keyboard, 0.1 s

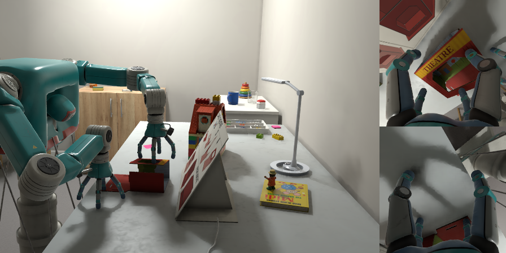R -291 526 1143, 0 100 -2, -11 2 99, 126, tips 0 -73 123, 73 0 123, 0 75 122, -73 0 123. L -114 422 1279, 3 100 -3, -7 -3 -100, 108, tips 0 61 123, 60 0 123, 0 -60 123, -60 0 123. Base. Camera 538, 0 23 97, 100 -2 0

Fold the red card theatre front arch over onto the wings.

R> x7 middle 0 -1 1
